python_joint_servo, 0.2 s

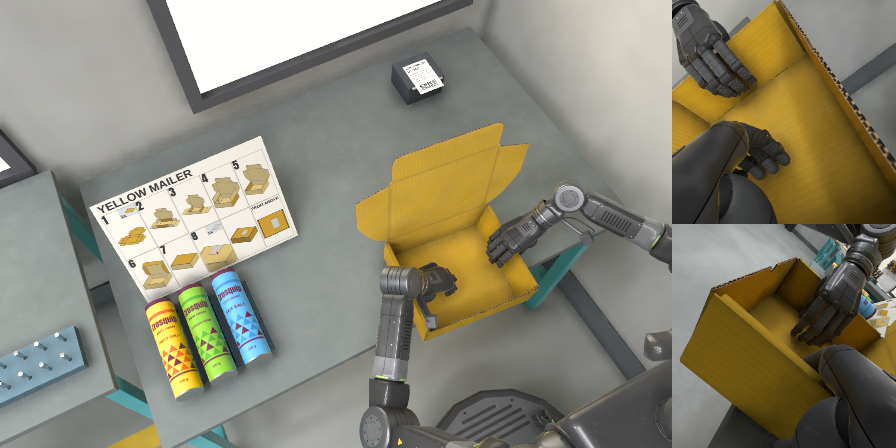R joints 45 38 -49 85 96 -71 -66, 456 -128 809, -1 18 -98, -4 98 18, 37, tips 15 22 124, 21 72 125, 4 77 124, -13 78 121, -28 74 109. L joints 37 25 -36 91 68 -82 -51, 450 88 798, 1 1 -100, -4 100 1, 60, tips 15 -9 124, 21 -84 126, 4 -84 125, -13 -84 122, -28 -87 109. Torso joints 288. Base. Camera 94 471 2112, 44 -17 -88, -43 -90 -4
right.servo_j([0.788, 0.660, -0.851, 1.482, 1.678, -1.239, -1.151])
right.gripper.move(0.037)
right.move_thumb(0.015, 0.022, 0.124)
right.move_index(0.021, 0.072, 0.125)
right.move_middle(0.004, 0.077, 0.124)
right.move_ring(-0.013, 0.078, 0.121)
right.move_little(-0.028, 0.074, 0.109)
left.servo_j([0.652, 0.429, -0.633, 1.586, 1.189, -1.439, -0.893])
left.gripper.move(0.060)
left.move_thumb(0.015, -0.009, 0.124)
left.move_index(0.021, -0.084, 0.126)
left.move_middle(0.004, -0.084, 0.125)
left.move_ring(-0.013, -0.084, 0.122)
left.move_little(-0.028, -0.087, 0.109)
torso.move(0.288)
base.move(0.000, 0.000, 0.000)

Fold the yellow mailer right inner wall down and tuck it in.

right.servo_j([0.789, 0.659, -0.851, 1.482, 1.678, -1.239, -1.150])
right.gripper.move(0.036)
right.move_index(0.021, 0.072, 0.126)
right.move_middle(0.004, 0.073, 0.125)
right.move_ring(-0.012, 0.074, 0.121)
right.move_little(-0.028, 0.075, 0.109)
left.servo_j([0.652, 0.429, -0.647, 1.576, 1.171, -1.445, -0.890])
left.gripper.move(0.058)
left.move_index(0.021, -0.085, 0.126)
left.move_middle(0.004, -0.079, 0.126)
left.move_ring(-0.013, -0.085, 0.122)
